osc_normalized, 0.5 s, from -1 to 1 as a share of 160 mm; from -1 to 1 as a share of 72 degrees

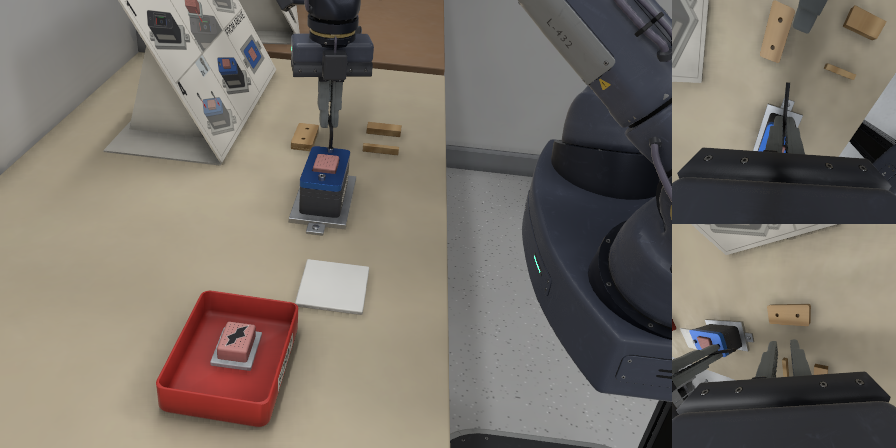R 488 -300 78, 0 42 -91, 0 -91 -42, 18. L 470 -165 96, -1 -2 -100, -97 -24 2, 4. Base. Camera 376 771 521, 6 -84 -54, -99 -12 6

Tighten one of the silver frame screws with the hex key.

[0.000, 0.000, 0.000, 0.000, 0.000, 0.000, 0.67, -0.050, -0.006, 0.000, 0.000, -0.002, -0.164, 1.00, 0.000, 0.000, 0.000]
